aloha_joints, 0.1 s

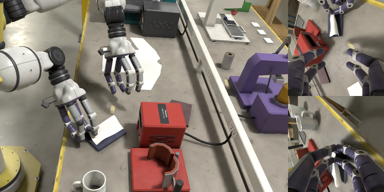R joints 105 -1 -104 96 -116 88 112, 740 103 927, 66 -14 -74, -73 15 -67, 0, tips 30 -8 235, 29 11 235, -29 6 232, -29 -16 238. L joints 122 67 -116 117 -87 54 -145, 736 382 1000, 49 -32 -81, -81 17 -56, 86, tips 30 55 235, 29 -57 235, -29 -56 235, -29 56 235. Torso joints 553. Camera 1296 -502 1842, -35 68 -64, 83 54 12
[2.137, 1.163, -2.026, 2.040, -1.522, 0.934, -2.532, 0.43, 0.030, 0.055, 0.235, 0.029, -0.057, 0.235, -0.029, -0.056, 0.235, -0.029, 0.056, 0.235, 1.838, -0.023, -1.818, 1.683, -2.026, 1.544, 1.955, 0.00, 0.030, -0.008, 0.235, 0.029, 0.011, 0.235, -0.029, 0.006, 0.232, -0.029, -0.016, 0.238, 0.553]

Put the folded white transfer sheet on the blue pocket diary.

[2.122, 1.194, -1.983, 2.023, -1.364, 0.922, -2.655, 0.73, 0.030, 0.087, 0.235, 0.029, -0.088, 0.235, -0.029, -0.087, 0.235, -0.029, 0.088, 0.235, 1.848, -0.020, -1.807, 1.682, -2.015, 1.551, 1.945, 0.00, 0.030, 0.016, 0.222, 0.029, -0.025, 0.215, -0.029, -0.025, 0.215, -0.029, 0.025, 0.215, 0.553]
